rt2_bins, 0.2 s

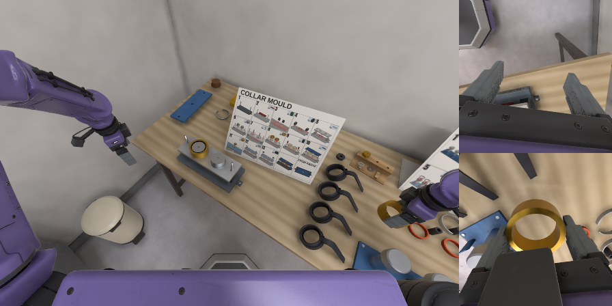R 292 -539 932, 0 0 -100, 64 -77 0, 82. L 502 373 982, 1 -1 -100, 86 51 0, 92. Base. Head 0 55. Camera 122 0 1514, 57 0 -82, 0 -100 0

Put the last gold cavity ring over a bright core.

0 145 158 142 128 128 128 62 128 129 128 128 128 128 6 128 128 128 128 128
